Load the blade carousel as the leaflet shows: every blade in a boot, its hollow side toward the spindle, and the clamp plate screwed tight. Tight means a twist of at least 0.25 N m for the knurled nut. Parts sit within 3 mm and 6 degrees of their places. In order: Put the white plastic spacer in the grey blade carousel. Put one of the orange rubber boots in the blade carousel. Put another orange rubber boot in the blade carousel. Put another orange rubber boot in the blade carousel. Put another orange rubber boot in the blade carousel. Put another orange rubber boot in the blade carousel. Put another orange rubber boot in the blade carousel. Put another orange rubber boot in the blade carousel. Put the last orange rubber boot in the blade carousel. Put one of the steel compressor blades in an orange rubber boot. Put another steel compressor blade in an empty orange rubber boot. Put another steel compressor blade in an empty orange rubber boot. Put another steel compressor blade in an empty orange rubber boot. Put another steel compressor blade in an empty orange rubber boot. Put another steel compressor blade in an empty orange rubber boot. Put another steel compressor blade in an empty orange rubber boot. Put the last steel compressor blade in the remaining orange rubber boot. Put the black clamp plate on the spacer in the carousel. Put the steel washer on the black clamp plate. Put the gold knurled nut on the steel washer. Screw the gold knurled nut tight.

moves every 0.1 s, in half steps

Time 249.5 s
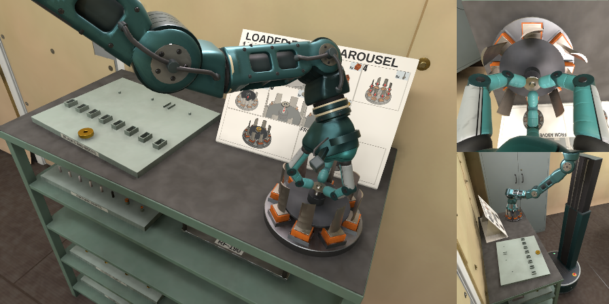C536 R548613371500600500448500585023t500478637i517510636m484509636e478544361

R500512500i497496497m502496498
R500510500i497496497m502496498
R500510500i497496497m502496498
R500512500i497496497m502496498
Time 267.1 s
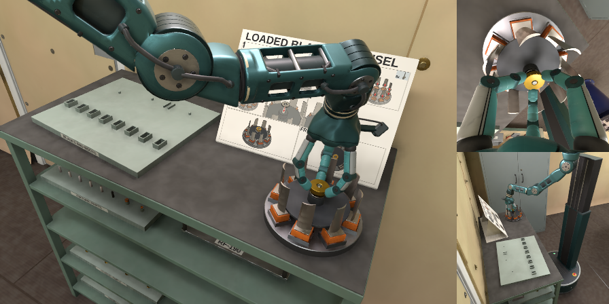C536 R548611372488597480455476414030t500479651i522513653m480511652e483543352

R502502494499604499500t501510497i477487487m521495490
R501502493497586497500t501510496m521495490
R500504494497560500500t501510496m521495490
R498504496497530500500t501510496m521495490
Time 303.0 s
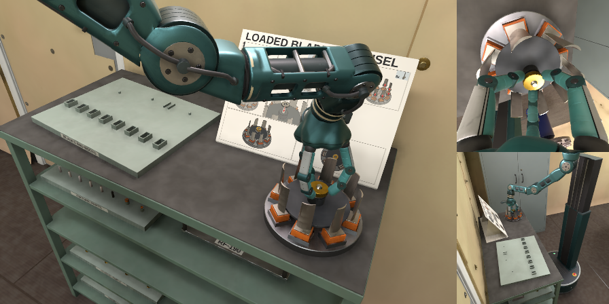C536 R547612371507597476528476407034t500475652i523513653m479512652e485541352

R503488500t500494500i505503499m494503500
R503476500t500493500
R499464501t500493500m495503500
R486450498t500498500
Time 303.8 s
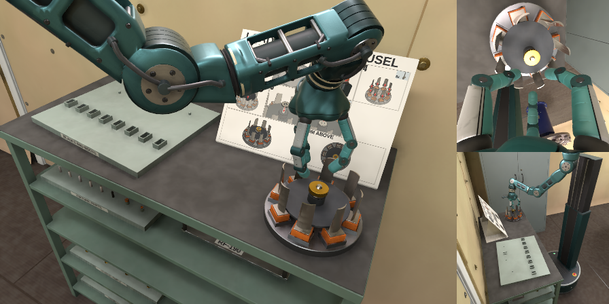C536 R541595369507597477527476407048t500468652i528516652m472516652e479547351

R477470496t500500501
R486484498
R493494499
R497498500
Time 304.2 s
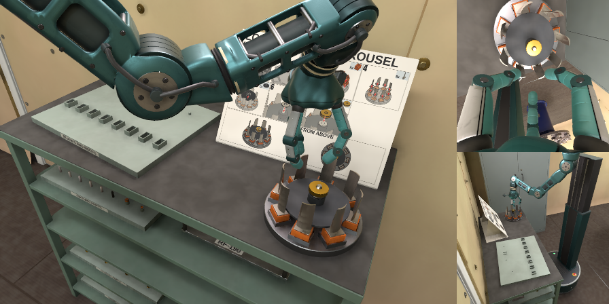C536 R538591368507597477527476407048t500468653i528516652m472516652e477549350

hold
hold
hold
hold
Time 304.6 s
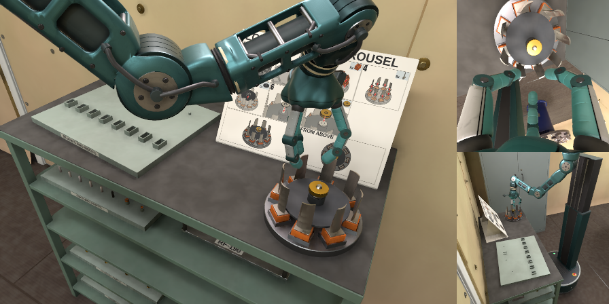C536 R538591368507597476527476407048t500468653i528516652m472516652e477549350

hold
hold
hold
hold
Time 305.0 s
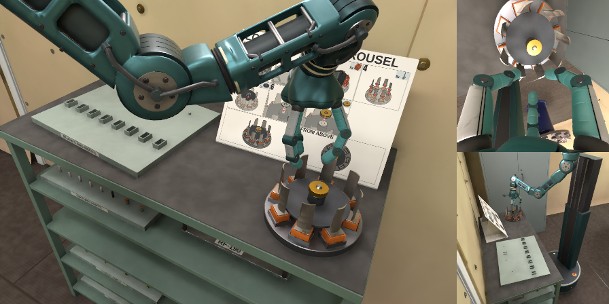C536 R538591368507597476527476407048t500468653i528516652m472516652e477549350

done
